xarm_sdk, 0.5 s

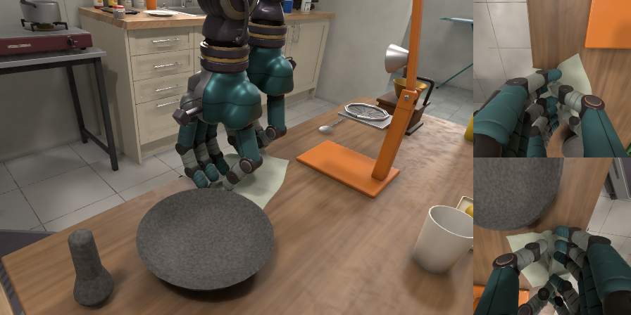R 856 -22 29, 1 2 -100, -82 57 0, 16, tips 0 -26 232, 37 20 234, 0 18 235, -37 15 235. L 930 89 51, -1 1 -100, 70 -71 -1, 0, tips 0 11 230, 37 9 228, 0 -15 236, -37 4 228. Camera 863 -561 399, 4 86 -52, 100 -1 7
right.set_servo_cartesian([856.5, -22.4, 29.3, 179.7, 1.4, -125.1])
right.set_gripper_position(67)
right.move_thumb(0.0, -25.9, 231.6)
right.move_index(36.8, 19.7, 234.4)
right.move_middle(0.0, 18.3, 234.6)
right.move_ring(-36.8, 15.4, 234.9)
left.set_servo_cartesian([929.6, 88.8, 51.3, -179.1, -0.1, 44.8])
left.set_gripper_position(0)
left.move_thumb(0.0, 11.2, 229.6)
left.move_index(36.8, 9.4, 227.9)
left.move_middle(0.0, -15.1, 236.2)
left.move_ring(-36.8, 4.5, 228.4)

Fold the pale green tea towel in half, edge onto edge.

right.set_servo_cartesian([854.4, -22.1, 25.5, 178.7, 0.9, -124.6])
right.set_gripper_position(1)
right.move_thumb(0.0, -18.9, 232.4)
right.move_index(36.9, 10.3, 234.5)
right.move_middle(0.0, 8.9, 234.7)
right.move_ring(-36.9, 5.9, 235.0)
left.set_servo_cartesian([929.6, 88.9, 51.3, -179.1, -0.1, 44.8])
left.move_thumb(0.0, -10.6, 217.8)
left.move_index(36.9, 10.1, 227.7)
left.move_middle(0.0, 7.0, 227.4)
left.move_ring(-36.9, 5.5, 228.2)
